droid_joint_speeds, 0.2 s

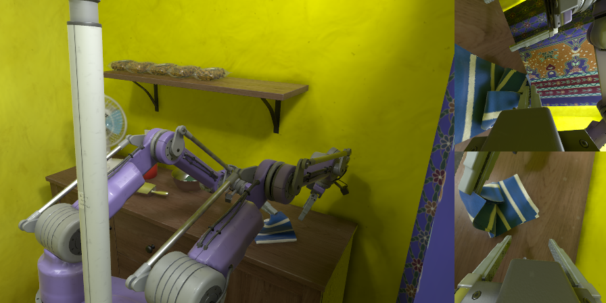R joints 5 67 96 22 91 -106, 695 -158 866, -6 37 -93, 99 17 0, 80. L joints -4 63 126 73 100 -16, 570 -89 897, -26 -93 -27, -22 -22 95, 3. Torso joints 327. Camera -427 -512 1508, 80 50 -34, 53 -85 2

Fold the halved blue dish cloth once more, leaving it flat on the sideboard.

[0.00, 0.01, 0.00, 0.00, 0.00, 0.00, 0.00, 0.00, 0.01, -0.20, -0.22, -0.07, -0.15, 0.95, 0.000]
